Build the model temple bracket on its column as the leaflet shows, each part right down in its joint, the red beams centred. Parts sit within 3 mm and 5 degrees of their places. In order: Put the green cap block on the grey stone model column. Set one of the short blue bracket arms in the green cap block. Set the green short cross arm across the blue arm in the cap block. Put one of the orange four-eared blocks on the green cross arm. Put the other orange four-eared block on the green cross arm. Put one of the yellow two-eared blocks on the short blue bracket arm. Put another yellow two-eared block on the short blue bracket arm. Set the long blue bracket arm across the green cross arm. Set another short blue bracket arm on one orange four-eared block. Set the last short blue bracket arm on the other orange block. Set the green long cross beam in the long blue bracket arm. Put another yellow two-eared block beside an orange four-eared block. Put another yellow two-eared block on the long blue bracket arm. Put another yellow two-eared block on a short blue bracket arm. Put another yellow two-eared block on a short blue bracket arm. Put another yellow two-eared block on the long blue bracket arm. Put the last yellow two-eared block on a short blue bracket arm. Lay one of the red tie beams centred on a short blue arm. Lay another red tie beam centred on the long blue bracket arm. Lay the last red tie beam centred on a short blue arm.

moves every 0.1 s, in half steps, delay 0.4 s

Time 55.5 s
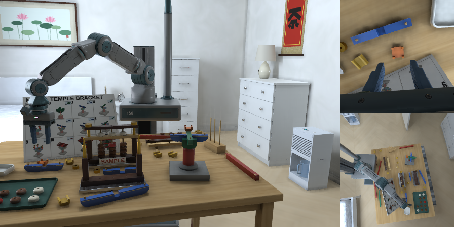C510 R367587535501600501400501505045e418481590

R500518502
hold
hold
hold
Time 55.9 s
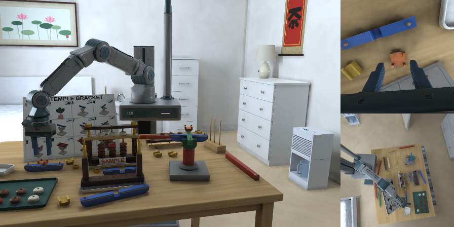C510 R367598535501600500400501505045e415488588

R500506500
R498516500500500500503
R498524500
R498526500500502500495
R500524500
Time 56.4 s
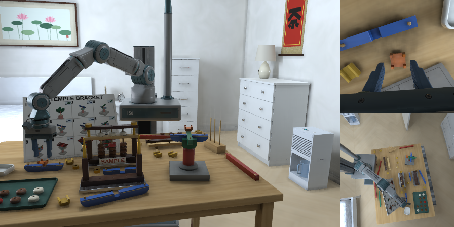C510 R367599535501600500400501505045e415490588

R500522500
R500520500
R500516500
hold
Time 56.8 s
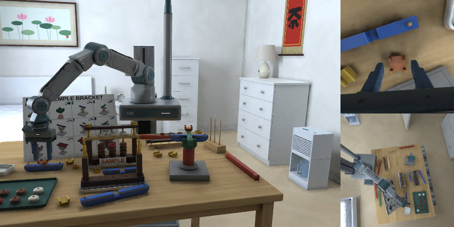C510 R367603535501600500400501505047e414492587

hold
hold
R500500500500500500495
hold
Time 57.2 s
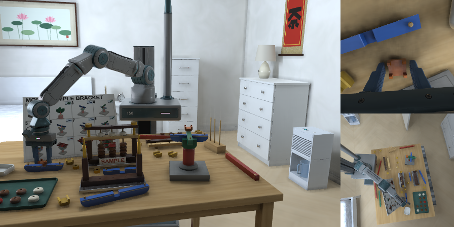C510 R367607535501600500400501506044e413495586

R500500500500500500495
hold
R500500502500500500495
hold
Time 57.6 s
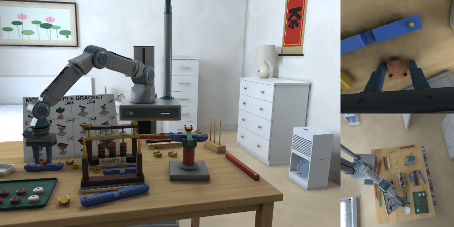C510 R367608535501600500400501506038e413495586

R500500500500500500495
hold
hold
hold
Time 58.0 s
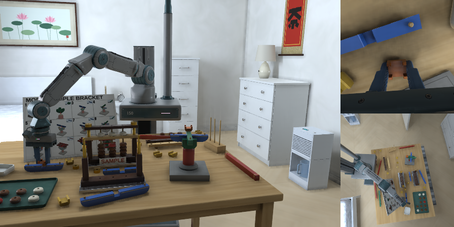C510 R367608535501600500400501506030e413495586

R500488500
R500474498
R500458498
R500450498
R498440498
R498428496
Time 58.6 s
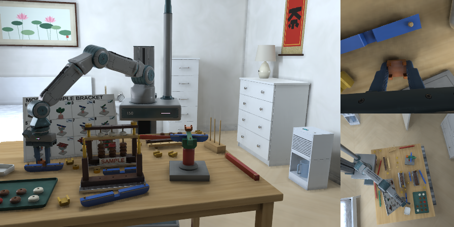C510 R367606535501600500400501506030e413495586

R501414494
R503404494
R508398495
R515398493502498500500
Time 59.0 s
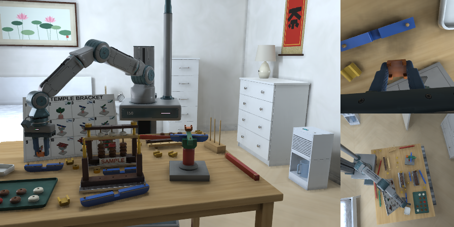C510 R367596535500600500400501506030e415489588

R529400490
R545404488
R563416487e551448512
R578432485e557452509
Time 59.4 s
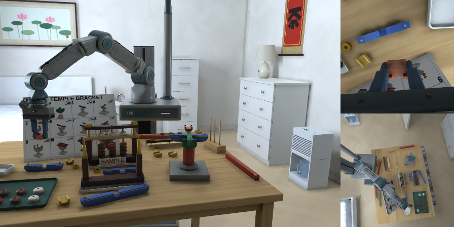C510 R368576534501600500400501506030e418478591

R592454480500498500500e560460507
R600470481
R604486481
R604494479
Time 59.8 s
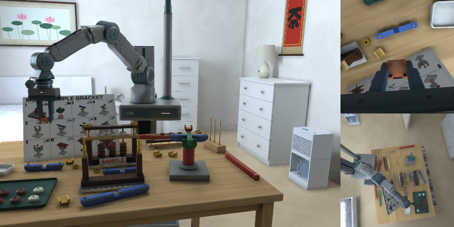C510 R378558531500600500400500505030e426467595

R604500479
R604502479500498498500
R606500481
R606500481
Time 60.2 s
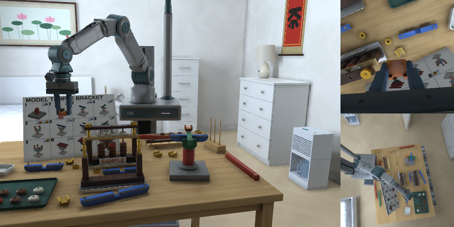C510 R398552527500600500400500504030e438460596

R606500483
R606502481500498500500
R606500479
R606500479
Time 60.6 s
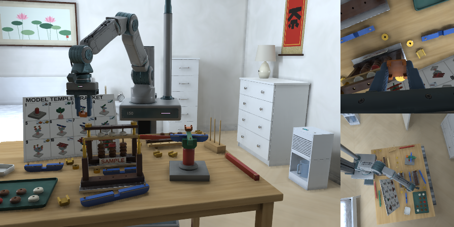C510 R422552522501600500400501503030e451456596

R606500479
R606502481500498500500
R606504481
R606502481
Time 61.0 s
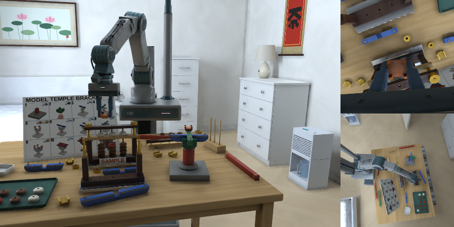C510 R441552518500600500400500502030e458456595

R606502481
R606502481500498498500
R604502481e553528489
R604500479e553532487
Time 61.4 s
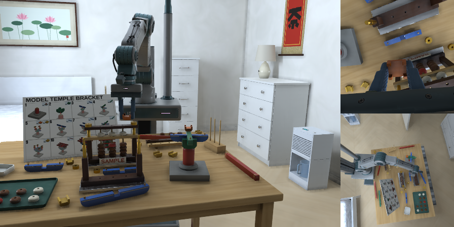C510 R463553514500600500400500502030e468458594

R606502479
R604504479
R598510480
R592514480
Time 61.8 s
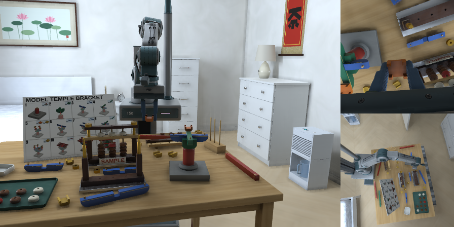C510 R484553510501600500400501501030e478463592

R582520483500498500500
R570524484
R551530486
R535534489
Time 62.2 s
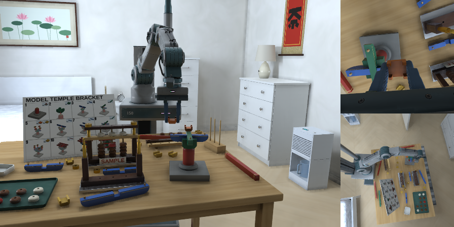C510 R505554506501600500400501501030e487471589

R519532494
R508526497
R500514498
hold
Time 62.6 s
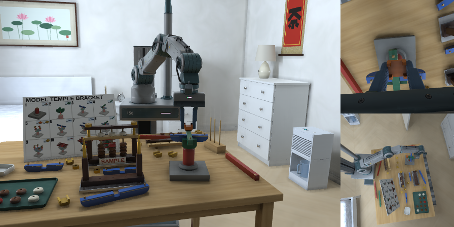C510 R519561502501600501400501500030e495484584

hold
hold
R500502500
R498506500498500502500
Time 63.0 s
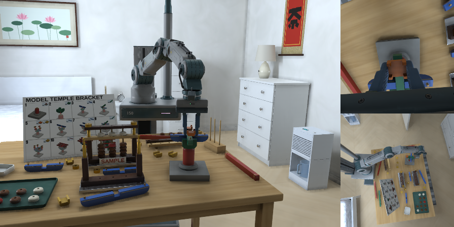C510 R520564501501600500400501500030e495487583

R498508500
R500506500
R500506500
R498506500
R500506500
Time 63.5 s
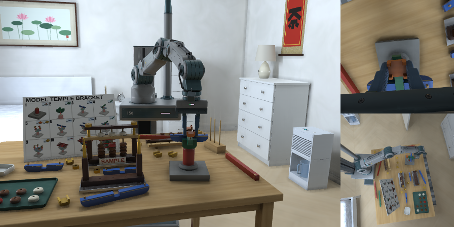C510 R519565501500600500400500500030e495487583

R500506500
R500508500
R500508500
hold
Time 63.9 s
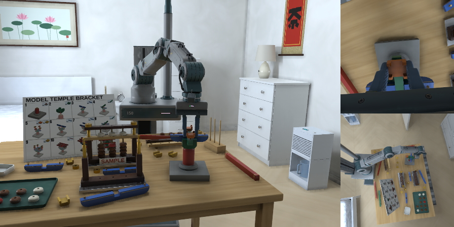C510 R519566501500600499400500500030e495487583

hold
hold
R498500500500500500515
R498500500500500500513
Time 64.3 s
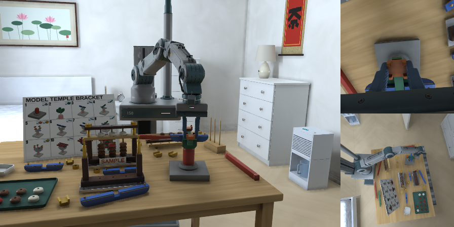C510 R520568501500600499400500500030e496488583

hold
hold
hold
hold
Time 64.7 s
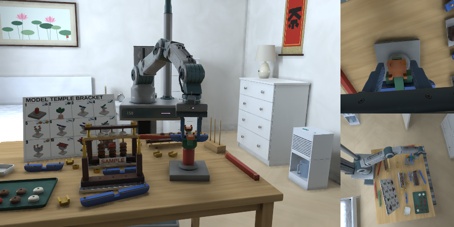C510 R519568501500600499400500500045e496488583

R500488500
R500476500
R500462502
R497454506500502500500
R490452521500510500500
R478456540500516500500
R468468564500524500500
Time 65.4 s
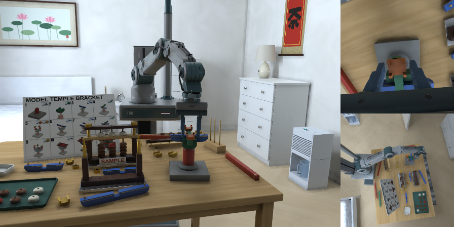C510 R519566501500600499400500500043e495487583

R461482579500530500504
R458496587502534500500
R459502585502538500497
R461506581502540500500
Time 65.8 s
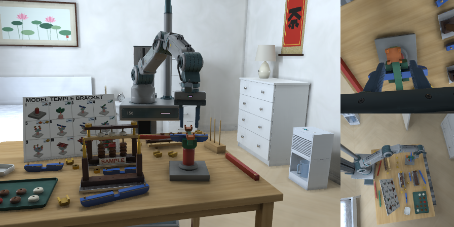C510 R518557505500600499400500506043e495477588

R461506577500540500500
R463506575500538500500
R463506575500538500500
R466512573502538500500
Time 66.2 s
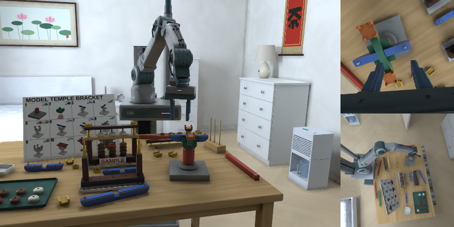C510 R510555522500600499404500529045e493459600

R464522571502538500500
R464538569502538500500
R462550567500538500504e504490518
R465566561500536500500
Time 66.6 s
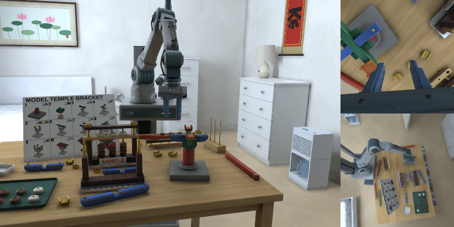C510 R503556537500600499416501554045e492449610

R469580554500532500497
R474592540502522500500
R481592529500512500500
R486586517500506500500
